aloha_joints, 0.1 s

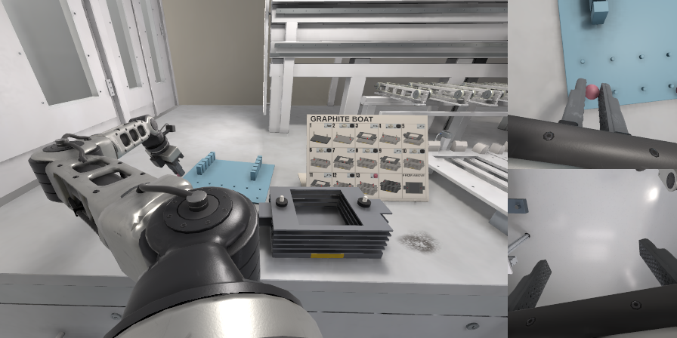R joints 95 18 68 110 78 107 49, 160 -554 1023, 0 0 -100, 0 100 0, 110. L joints 92 137 -93 59 103 -66 146, -56 791 903, 29 32 -90, 74 -67 0, 17. Torso joints 358. Base. Head 77 28. Camera 61 89 1260, 20 86 -47, 97 -23 0
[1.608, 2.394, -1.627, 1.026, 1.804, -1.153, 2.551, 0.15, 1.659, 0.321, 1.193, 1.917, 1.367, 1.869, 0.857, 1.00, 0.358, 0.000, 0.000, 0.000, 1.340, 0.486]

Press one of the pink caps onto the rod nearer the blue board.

[1.566, 2.418, -1.564, 1.157, 1.833, -1.245, 2.443, 0.00, 1.659, 0.322, 1.193, 1.916, 1.366, 1.869, 0.857, 1.00, 0.358, 0.000, 0.000, 0.000, 1.338, 0.486]
